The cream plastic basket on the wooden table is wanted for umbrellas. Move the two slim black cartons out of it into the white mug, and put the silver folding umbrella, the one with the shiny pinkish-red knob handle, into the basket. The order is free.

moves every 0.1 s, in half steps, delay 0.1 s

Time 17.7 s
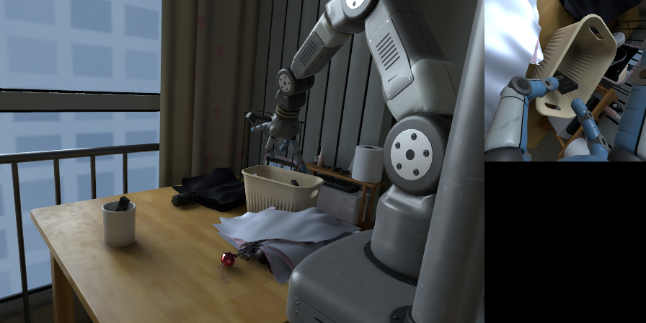C513 R532546485496585552571465562026t500480623i596500609m500519623r407500612e553462400

R575496531503512497500
R553496520503508497500
R532496511
R516496503500502498500
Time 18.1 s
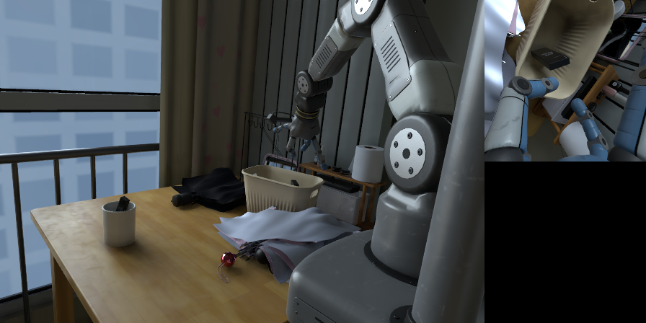C513 R546546491502584554574463556026t500480623i596500609m500519623r407500612e558463403

R506498499
hold
hold
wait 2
R500498498
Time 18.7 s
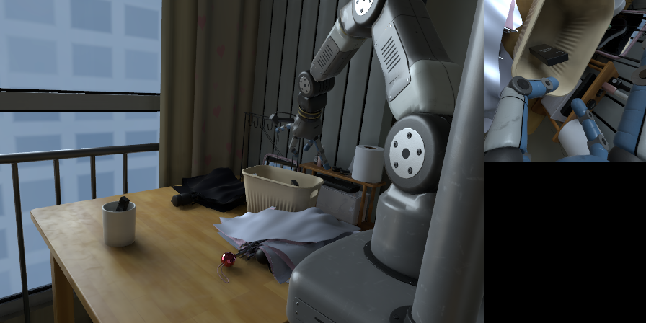C513 R547546491503584553574462555026t500480623i596500609m500519623r407500612e559463403

R498498498
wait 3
Rt500497502i499500501m500503502r498500498
Rt500485505i494500505m500515505r503500502
Rt500468505i486500510m500534505r511500507
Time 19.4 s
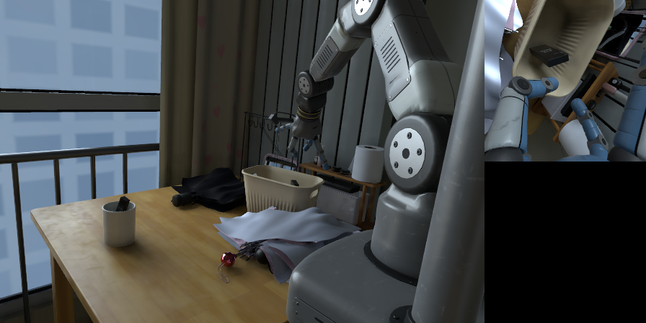C513 R546546491503584553574462555027t500480623i596500609m500520623r407500612e558463403

Rt500458501i480500513m500546500r517500510
Rt500463496i482500510m500540495r515500507
Rt500476495m500525494r508500503
Rm500512496
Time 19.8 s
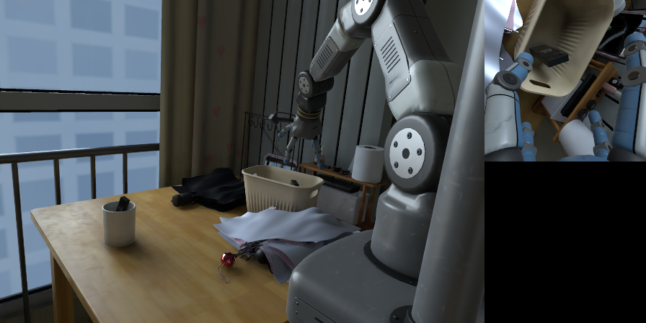C513 R546546491503584553574462555109t500439627i579500621m500561627r424500623e558463403

hold
hold
hold
R503504505t500510500i487500500m500488500r512500500
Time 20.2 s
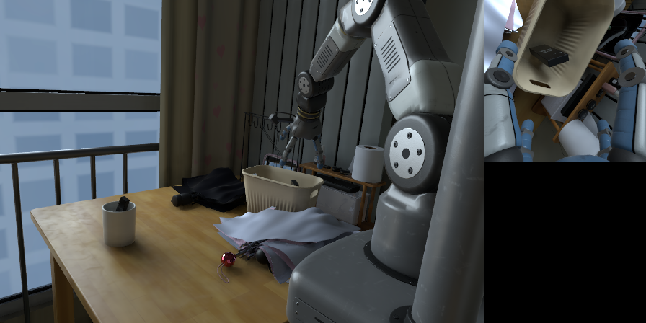C513 R546546491503584553574462555126t500428623i573500623m500573623r427500623e558463403

R503514513498500500500t500512500
R503526523496500501500i488500500m500489500r511500500
R503536533496502501500t500508499i489500499m500490499r510500499
R506542538494502501500t500506500i488500500m500489500r511500500
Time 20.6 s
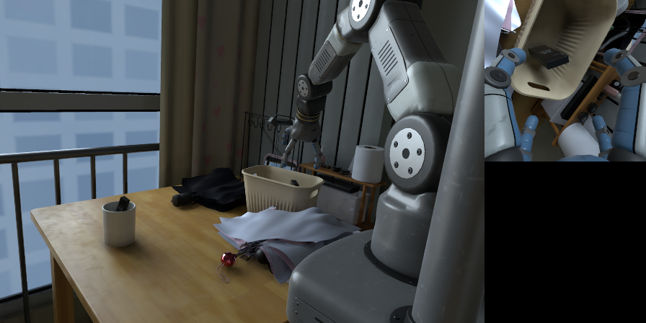C513 R547549494503585552574463556109t500439624i561500623m500561623r439500624e558466406

R506544538494500501500t500505500i488500500m500488500r511500500
R504546536496500501500t500506500i487500500m500488500r512500500
R503548531496500501500t500507500i488500500m500488500r511500500
R504550521t500508500i488500500m500488500r511500500
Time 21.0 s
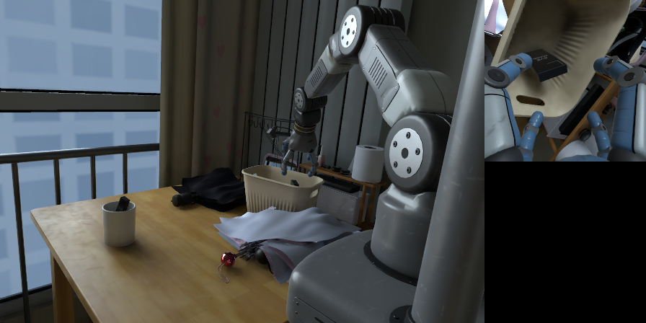C513 R547559502503588548575466557090t500445623i548500623m500549623r451500623e557476416

R503552513t500508500i488500500m500488500r512500500
R501546506t500509500i495500500m500490500r511500500
R502540502t500509500i495500500m500495500r505500500
R500528500t500512500i497500500m500496500r504500500
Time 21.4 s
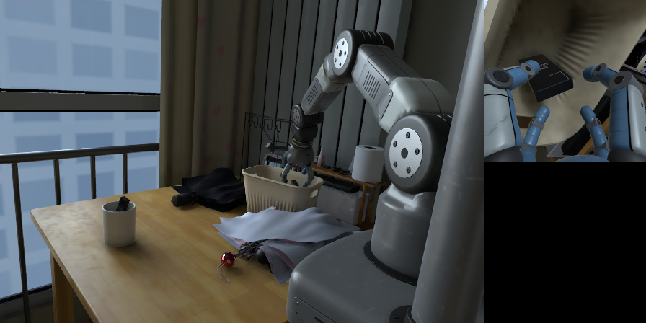C513 R547570506503588547575467557067t500455623i535500623m500535623r464500623e557484421

R502520498t500503499i495500499m500495499r506500499
Rt500511497i481500494m500481494r520500494
R502502498t500504499i495500499m500495499r505500499
R500498498t500514497i485500495m500485495r515500495
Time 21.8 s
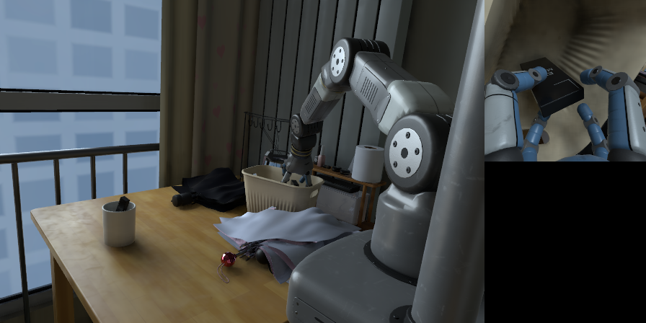C513 R548575506503588547575467557050t500465623i529500622m500528622r472500622e557487423

Rt500500502i509500503m500510503r490500503
Rt500502501i501500502m500500502r500500502
Rt500501502i506500503r499500503
Ri503500501r503500501
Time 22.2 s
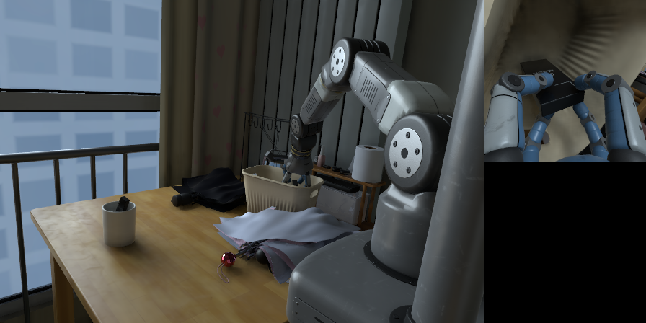C513 R547575506503588547575467557040t500472623i525500622m500525622r475500622e557487423

Rt500504500m500496500r504500500
Rt500505500m500496500r505500500
Rt500505500r505500500
Rt500505500m500496500r505500500
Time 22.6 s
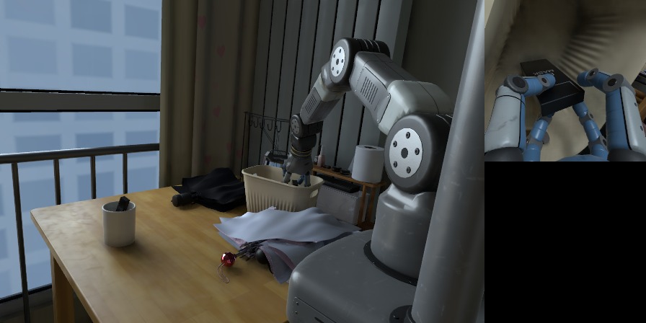C513 R547575506503588547575467557032t500476623i528500623m500521623r479500623e557487423

Rt500505500m500496500r505500500
Rt500500499r501500500
R502488498t500499499m500496500
R502474498m500496500
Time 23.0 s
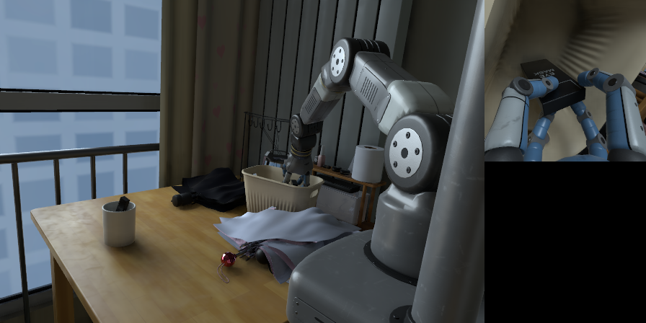C513 R547575506503588547575467557024t500480624i528500623m500517623r483500624e557487423

R500452498m500496500
R500430498t500499500m500495500
R500410498m500495500
R502398498t500504499i494500498m500494497r508500497
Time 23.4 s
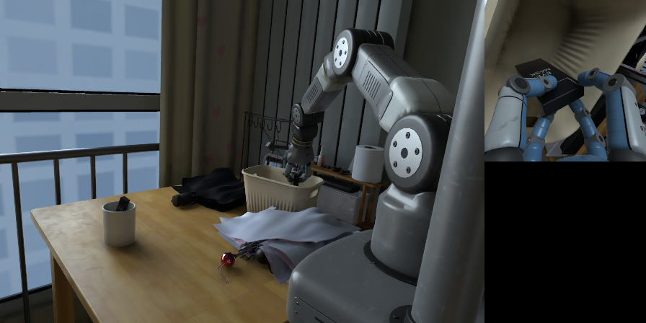C513 R547566506503588547575467557023t500478623i528500623m500514623r482500624e557482420

R502390498t500516493i479500491m500481487r522500487
R499392496t500525486i467500481m500470475r533500476
R484398490500492500500t500526483i465500478m500468472r532500474
R465410480500484498500t500525484i467500480m500469474r531500476
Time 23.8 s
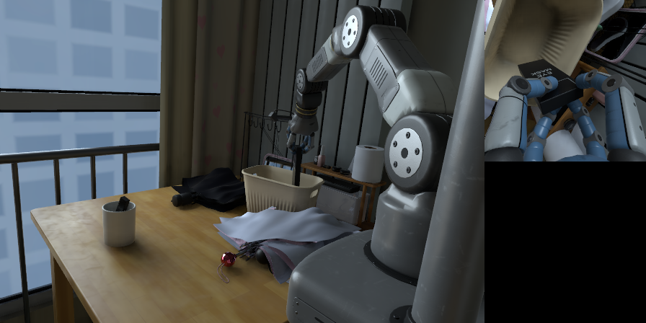C513 R547544506503588547575467557017t500480622i524500621m500510622r488500621e558474414

R444444467502474498500
R427474459504468499500t500524485
R420494456504464499500i469499481
R418500455502462500500
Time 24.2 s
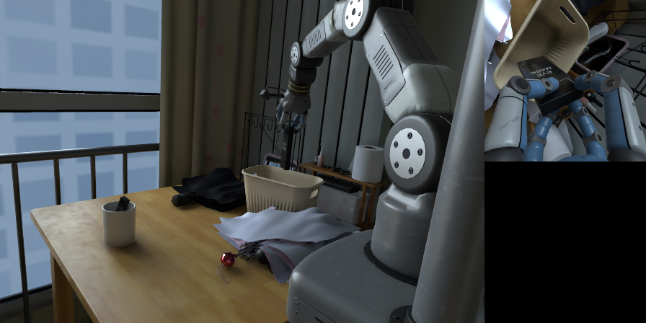C513 R536531500495587549563465569016t500481622i523500621m500510621r488500621e556467407

R416502453502462500500
R413502450504464501500
R409502449504464501500
R407502449504464501500
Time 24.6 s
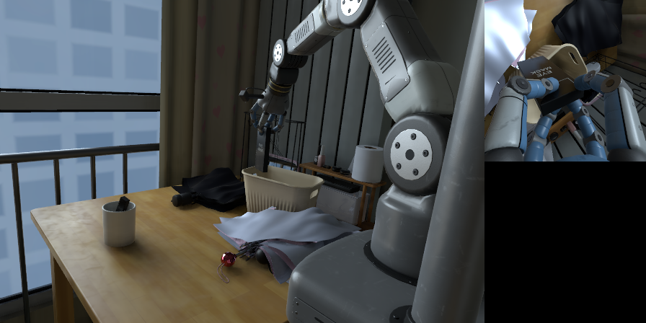C513 R517532490482586548542463583016t500481622i523500621m500510621r488500621e552463402

R406502451504464499500
R409502449502466498500
R409502449502466500500
R406502451502466500500
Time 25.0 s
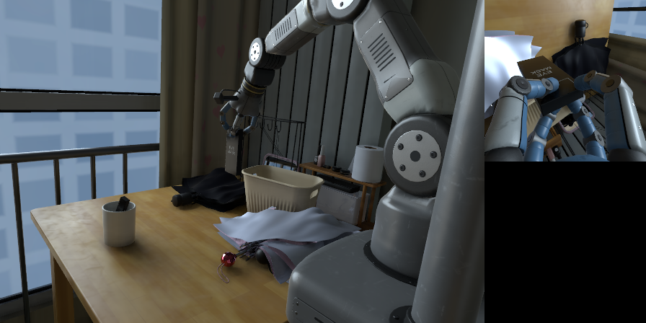C513 R496533479471585544519460590016t500481622i523500621m500510621r488500621e546463398

R406502451504466501500
R409504449504466501500i469499482r530499476
R407502449504464501500i469499482r530499476
R408502451502464500500i469499482r530499476
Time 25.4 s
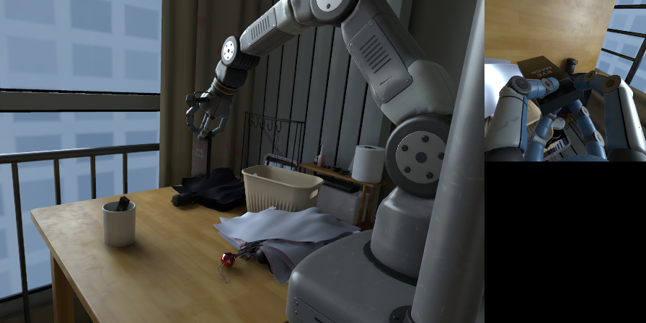C513 R476534468461584538496458591016t500481621i523500621m500510621r488500621e540465396

R408502451502466500500i469499482r530499476
R410502452504468501500i469499481r530499476
R420500456504470501500i469498481r530499476
R432500463502474500500i469498481r530499476
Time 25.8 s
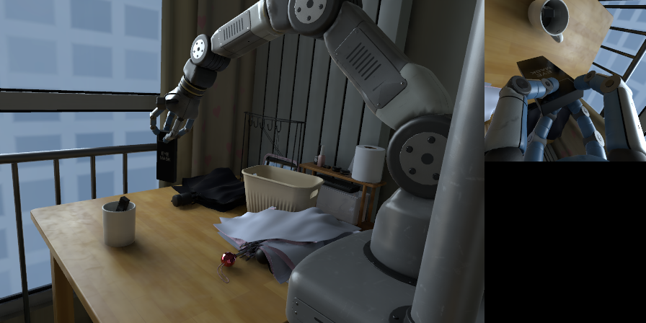C513 R455535458453583529474456586016t500481621i523500621m500510621r488500621e531470396

R453500473502482500500i469498481r530499476
R473498484502488500500i469498481r530499476
R489498494i469498481r530499476
R500496498500498502500i469498481r530499476
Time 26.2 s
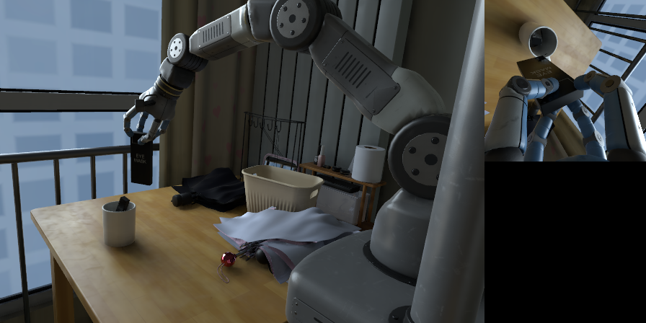C513 R443536451450583523461454580016t500481621i522500621m500510621r488500621e525475396

Ri469498481r530499476
Ri469498481r530498476
R502498500i469498481r530498476
Ri469498482r530498477
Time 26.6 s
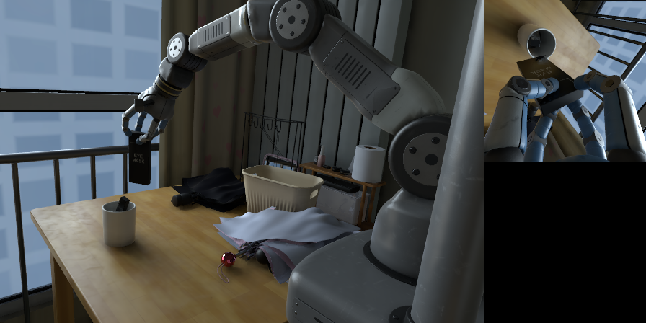C513 R443535451449583522461454580016t500481621i522500621m500510621r488500621e525475396

R500498500500502500500i469498482r530498477
R497500503498504502500i469498482r530498477
R490504510495510503500i469498481r530498476
R480510518491518504500i469498481r530498476
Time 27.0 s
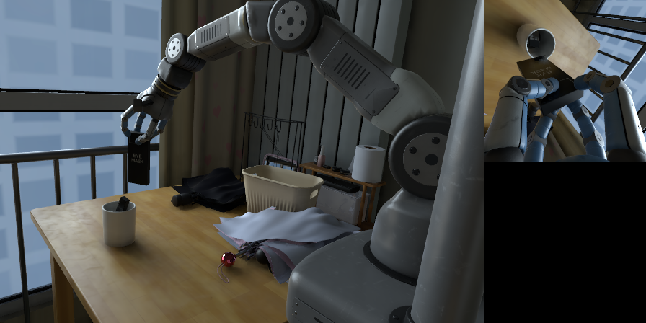C513 R442536451449583523462455581016t500481621i522500621m500510621r488500621e525476397

R471514522489522506500i469498481r530498476
R468518524488524508500i469498481r530498476
R473524521490522508500i469498481r530498476
R481532514493516505500i469498481r530498476
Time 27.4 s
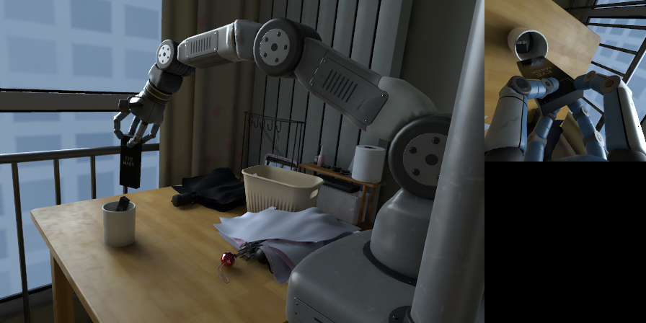C513 R436539456450583524476460589016t500481621i522500621m500510621r488500621e519487400

R488534508495508503500i469498481r530498476
R496536501i469497481r530498476
R500536500i469497481r530498476
R500536498i469497481r530498476
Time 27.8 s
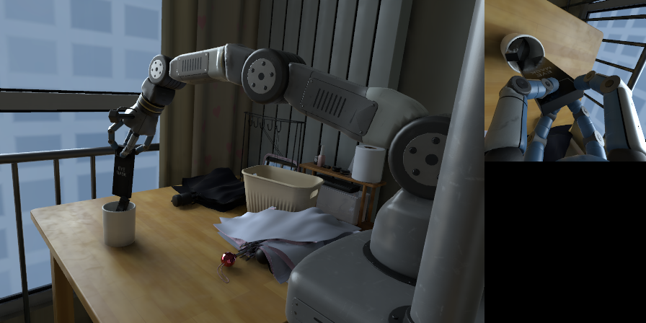C513 R433547458450583524484464592016t500481621i522500621m500510621r488500621e516497402

R500538498500504500500i469497482m499469474r530498477
R498538498500508500500i469497482m499469474r530498477
R498538498500514500500i469497481r530498476
R500542498498520500500i469497481m499469474r530498477
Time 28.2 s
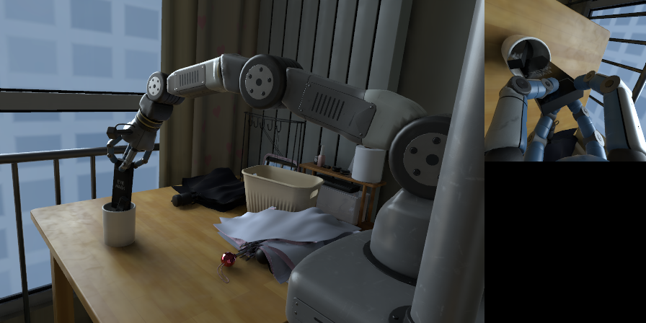C513 R432556458450583526487464592016t500481621i522500621m500510621r488500621e515499402

R500542500498524500500i469497481m499469474r530498477
R500544500498524500500i469497481m499469474r530497477
R500540500500522500500i469497481m499469474r529497477
R500534500500518500500i469497481m499469474r529497477
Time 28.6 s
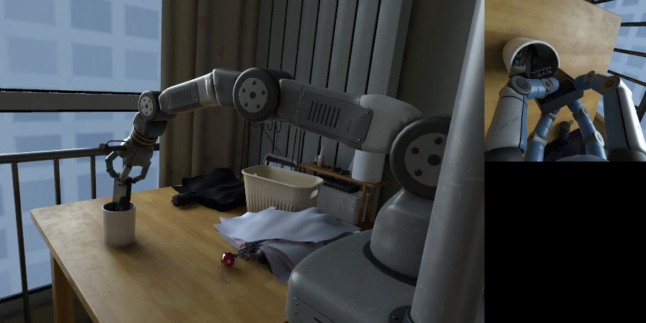C513 R431566458456584532501465594016t500481621i522500621m500510621r489500621e512505401

R502526500500512500500i469497481m499469474r529497477
R504520499498508500500i470497481m499469474r529497477
R502510498500506502500i470497481m499469474r529497477
R502502498i470497481m499469474r529497477
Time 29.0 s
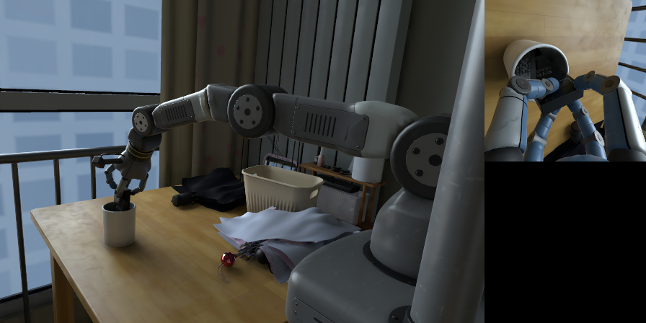C513 R431572458459584536511466593016t500481621i522500621m500510621r489500621e511512400

R502498498500500500500i470497481m499469474r529497477
Ri470497481m499469474r529497476
R504498499i470497481m499469474r529497476
Rt500524484i470497481m499469474r529497476
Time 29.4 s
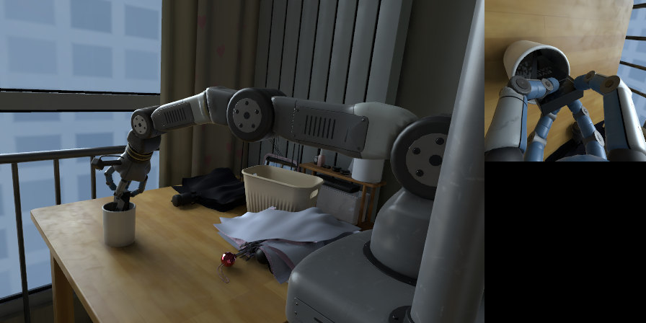C513 R431573458460584536512466593016t500481621i522500621m500510621r489500621e511512400

Ri470497481m499469474r529497476
Ri470497481m499469474r529497476
Rt500524485i470497481m499470474r529497477
Ri470497481m499470474r529497477
R504496501i470497481m499470474r529497477
Ri470497481m499470475r529497477
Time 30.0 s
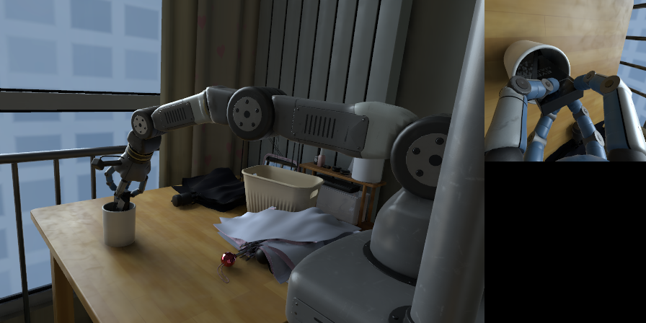C513 R431573458460584536512466593015t500481621i522500621m500510621r489500621e511512400

Ri470497481m499470475r529497477
Ri470497481m499470475r529497477
Ri470497481m499470475r529497477
Rt500519489i476498487m499476482r524498483
Rt500507497i491499497m500491495r509499496
R504498499t500499500i501500500m500501500r499500500
Rt500497500i503500500m500503500r497500500
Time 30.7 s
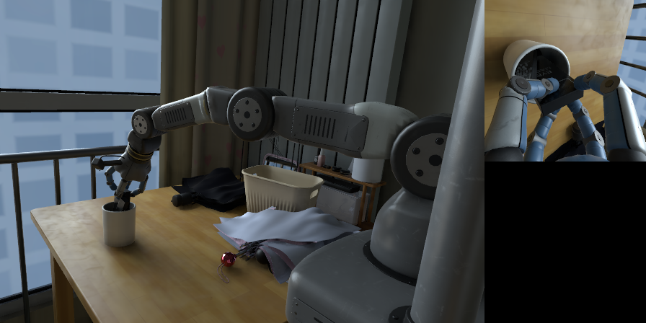C513 R431573458460584536512466593016t500481621i522500621m500510622r488500621e511512400

Rt500496500i504500500m500504500r496500500
hold
hold
hold
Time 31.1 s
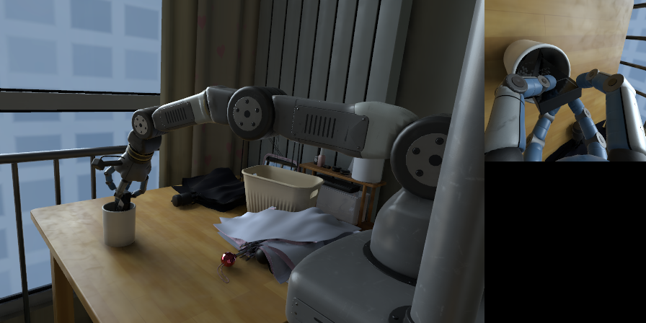C513 R431573458460584536512466593025t500476622i526500622m500514622r484500622e511512400

Ri497500500
Ri496500500m500504500r496500500
Rt500501501i497500501m500509501r492500501
Rt500500501i500500501m500510501r492500501
Rt500499501r494500501
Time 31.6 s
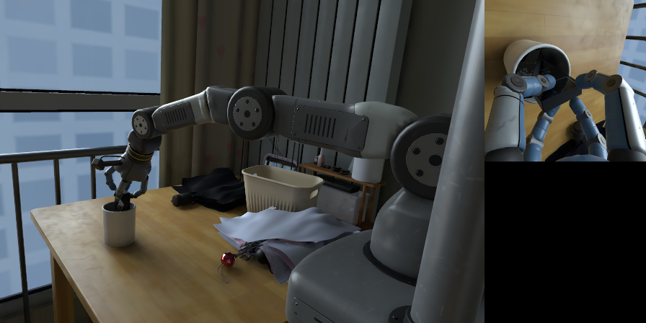C513 R431573458460584536512466593028t500476622i524500622m500518622r481500622e511512400

R504496499
R504490499r498500500e498494502
R502476498t500499500i501500500e500484500
R502462498e498470500
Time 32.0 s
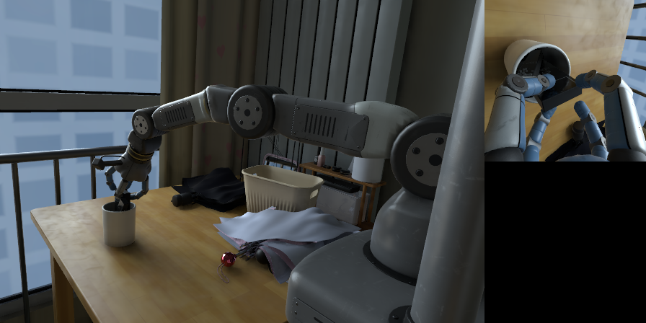C513 R432573458460584536512466593036t500475623i525500623m500525623r475500623e511511400

R504454499e500460502
R504448501e500458500
R504454499e500462502
R502464498e500470500
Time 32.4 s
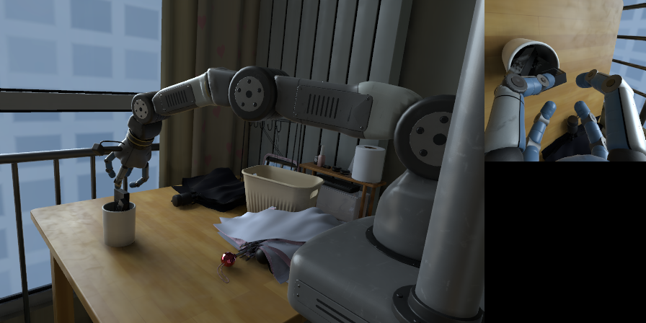C513 R431564458460584536512466593037t500475623i525500623m500525623r475500623e511503400

R502468498e500472500
R504466499e498468502
R504464499e498466502
R504460501e500466500
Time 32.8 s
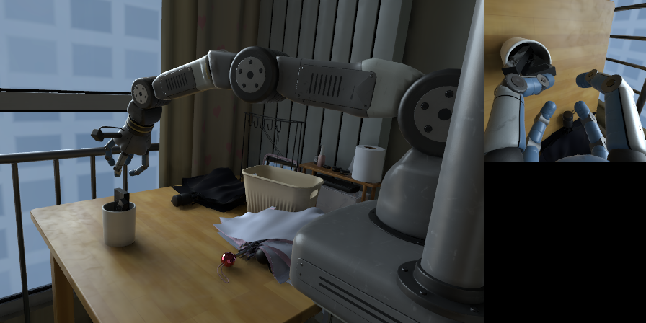C513 R431556458460584536512466593037t500475623i526500623m500525623r475500623e511495400

R504458501e500464500
R504458499e498462502
R502458498e500462500
R502454498e500460500
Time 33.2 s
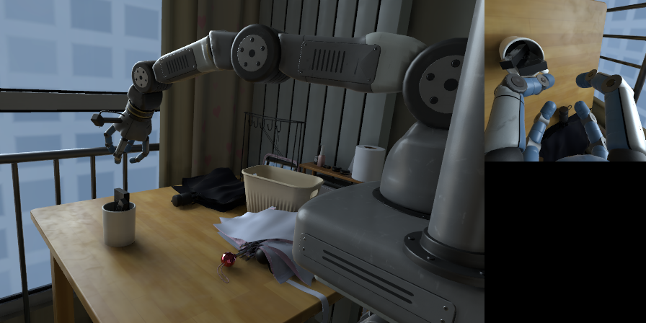C513 R431548458460584536512466593037t500475623i526500623m500525623r475500623e511487400

R504456499e500460500
R504462499e500466500
R504474499e498474502
R504488499e498486502
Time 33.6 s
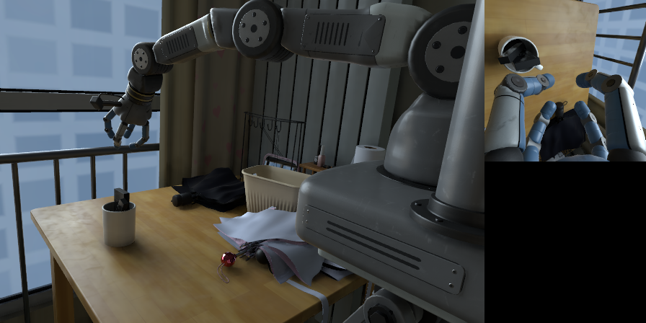C513 R431539458459584536512465593037t500475623i526500623m500525623r475500623e511478400

hold
hold
hold
hold
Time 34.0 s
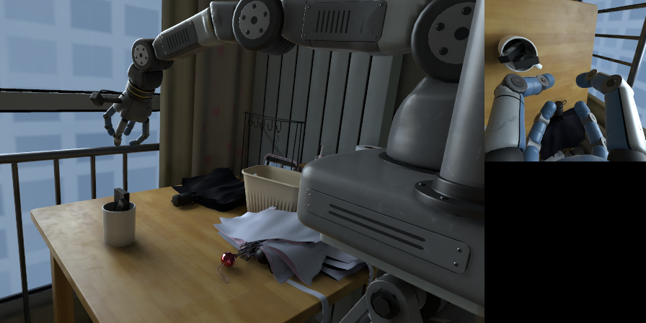C513 R431538458460584536512466593037t500475623i526500623m500525623r475500623e511476400

R511496496498500498500t500497500i503500500m500503500r497500500
R523502491497500495500
R543510483494500489500m500503500
R561516472493502484500
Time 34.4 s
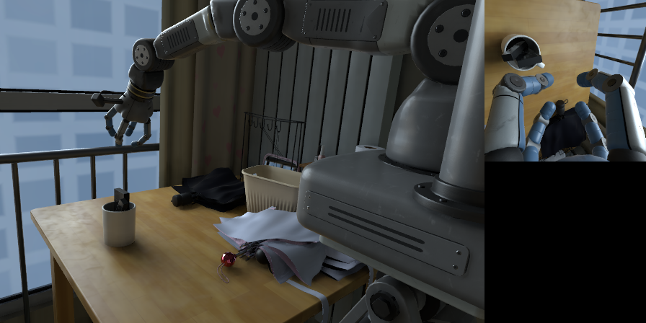C513 R433539457461585535511466593041t500473623i527500623m500527623r473500623e511473400

R577522466490502479500
R588526462489502475500
R593530461488500473500
R593530461488502473500
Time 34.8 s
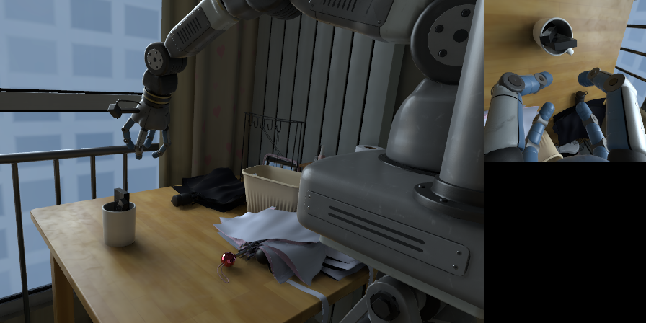C513 R449544450474592530507471595043t500472623i528500623m500528623r472500623e514460399

R593530461488502473500
R593530459488502473500
R593530459488502473500
R591532460488502473500
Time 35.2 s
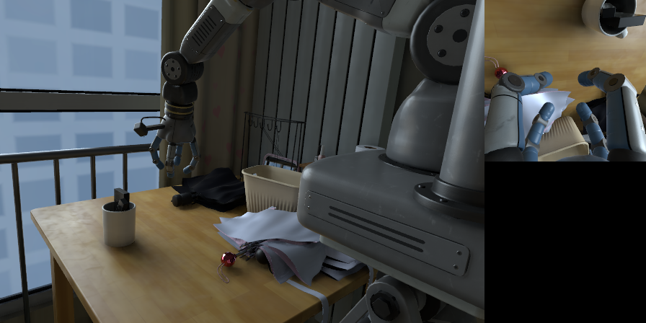C513 R468552442493597522503478598044t500472623i528500623m500529623r472500623e517453398

R588536462487502475500
R586542464487502475500
R572554469488500479500
R557566476491500484500
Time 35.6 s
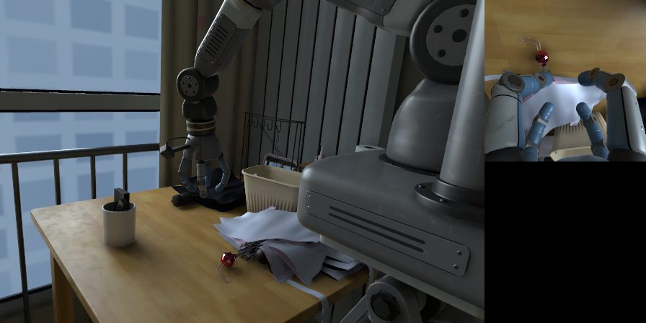C513 R488560433512598513501487599044t500472623i528500623m500529623r472500623e518452399

R536572483496500489500
R520568492
R509550496498500498500
R504530499
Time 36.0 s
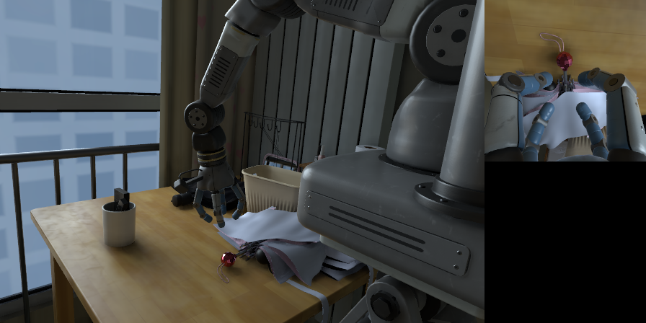C513 R496575429520597509500490600044t500472623i528500623m500529623r472500623e515462401

R502512498
R502502500
hold
hold
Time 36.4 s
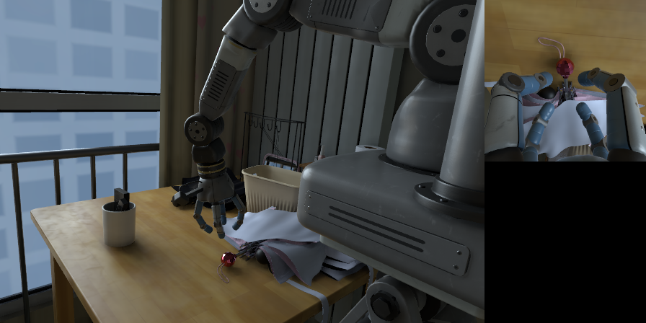C513 R496580429521597509500491600044t500472623i528500623m500529623r472500623e514466402

R506506501499500504500
R510520502498498508500
R516538503495496513500
R519552506492496519500
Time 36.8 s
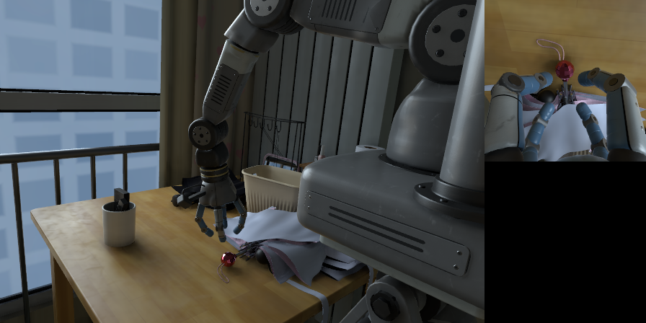C513 R497583430517598508499492600044t500472623i528500623m500529623r472500623e515467403

R521558507492496519500
R519556508493496515500
R511548505496496509500
R506538501
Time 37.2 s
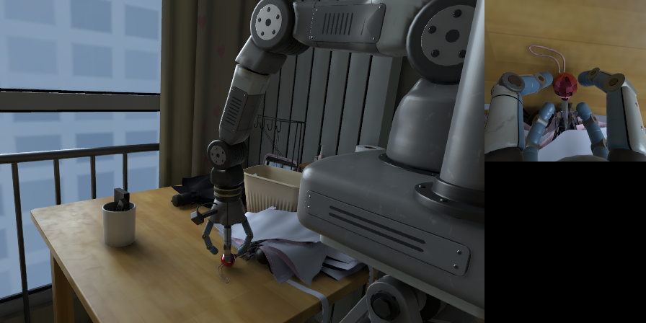C513 R501595431506600502497498600044t500472623i528500623m500529623r472500623e518475409

R504528499500500502500
R504520501
R502510500
hold
